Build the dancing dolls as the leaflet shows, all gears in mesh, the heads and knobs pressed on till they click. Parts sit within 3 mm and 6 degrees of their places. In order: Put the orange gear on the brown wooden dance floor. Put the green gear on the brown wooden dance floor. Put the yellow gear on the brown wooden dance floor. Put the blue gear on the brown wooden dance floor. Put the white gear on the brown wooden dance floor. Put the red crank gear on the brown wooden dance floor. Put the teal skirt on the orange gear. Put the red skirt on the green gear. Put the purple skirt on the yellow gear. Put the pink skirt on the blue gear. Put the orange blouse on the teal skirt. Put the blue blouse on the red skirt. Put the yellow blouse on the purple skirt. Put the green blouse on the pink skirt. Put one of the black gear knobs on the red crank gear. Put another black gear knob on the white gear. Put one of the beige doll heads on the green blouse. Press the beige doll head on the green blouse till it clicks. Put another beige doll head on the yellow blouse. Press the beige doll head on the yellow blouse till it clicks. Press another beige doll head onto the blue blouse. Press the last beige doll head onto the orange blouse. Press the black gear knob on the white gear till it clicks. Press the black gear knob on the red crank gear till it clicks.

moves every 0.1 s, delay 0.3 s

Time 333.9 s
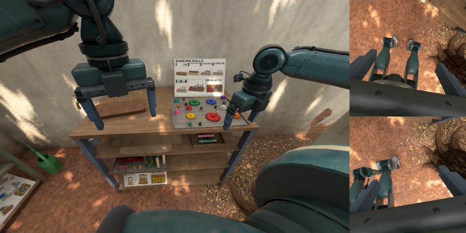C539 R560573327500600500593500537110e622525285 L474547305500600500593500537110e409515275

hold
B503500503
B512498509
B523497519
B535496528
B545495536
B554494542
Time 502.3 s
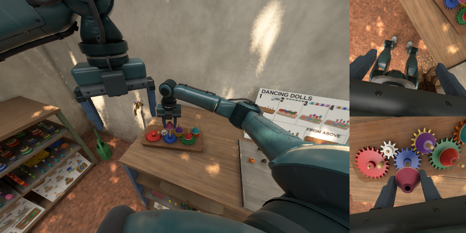C539 R496608362500600500600500496042e563563329 L474547305500600500593500537110e409515275

R500505500
R500504500
hold
hold
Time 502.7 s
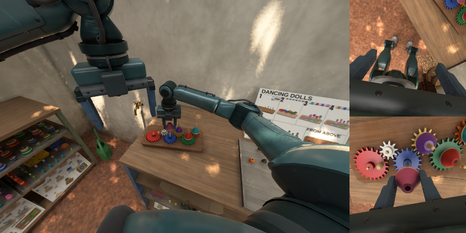C539 R496610362500600500600500496042e563564329 L474547305500600500593500537110e409515275

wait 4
R501500501
hold
hold
hold
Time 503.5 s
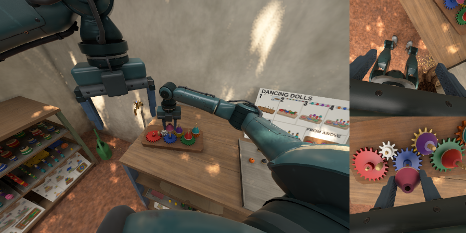C539 R496611362500600500600500496042e563564328 L474547305500600500593500537110e409515275

R499501500
R499502500
R499503500
R500503500
R500503500
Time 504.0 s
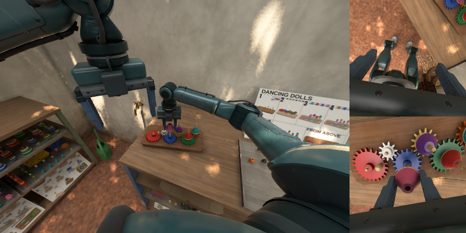C539 R497611362500600500600500496042e563564328 L474547305500600500593500537110e409515275

hold
R500501500
hold
hold
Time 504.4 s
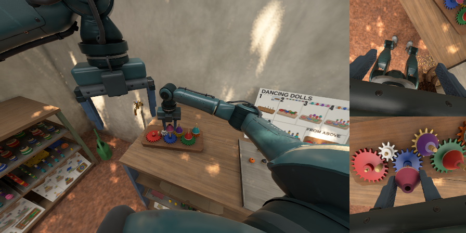C539 R496612362500600500600500496042e563565328 L474547305500600500593500537110e409515275

hold
R500503500
R500506500
R500510500
R500513499
R500515500
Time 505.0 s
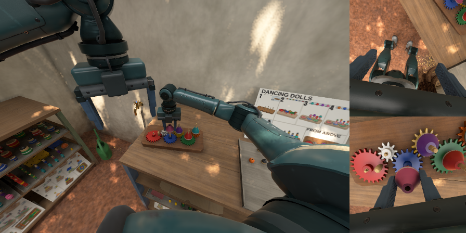C539 R496614362500600500600500496042e563566328 L474547305500600500593500537110e409515275

R500515501
R500514501
R499511501e500501499
R499507501
